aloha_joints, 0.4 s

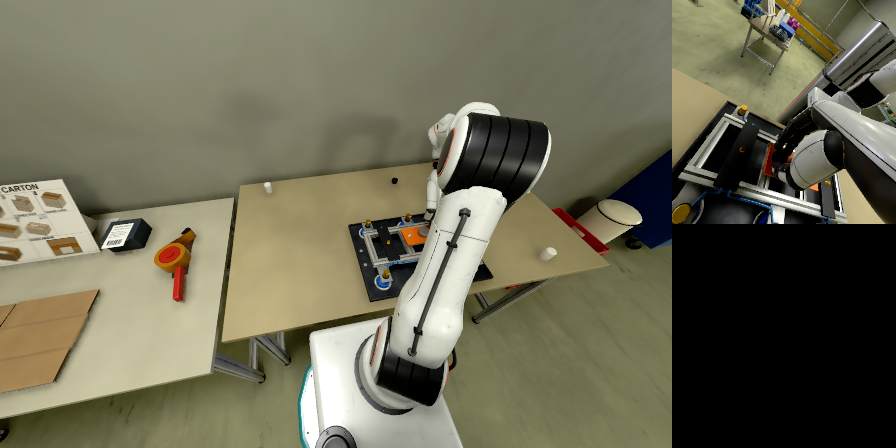R joints 30 25 93 -53 119 122, 414 -286 136, 0 -1 -100, -99 16 0, 21, tips 21 46 176, 34 88 178, 9 88 178, -14 58 82, -31 58 74. Torso joints 514. Base. Camera 16 141 726, 62 -12 -78, -19 -98 0
[0.525, 0.436, 1.631, -0.929, 2.072, 2.125, 0.15, 0.021, 0.046, 0.176, 0.034, 0.088, 0.178, 0.009, 0.088, 0.178, -0.014, 0.058, 0.082, -0.031, 0.058, 0.074, 0.514, 0.000, 0.000, 0.000]

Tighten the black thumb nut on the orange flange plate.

[0.583, 0.475, 1.571, -0.855, 2.148, 2.248, 0.16, 0.021, 0.044, 0.176, 0.034, 0.089, 0.178, 0.009, 0.089, 0.178, -0.014, 0.058, 0.081, -0.031, 0.059, 0.074, 0.514, 0.000, 0.000, 0.000]
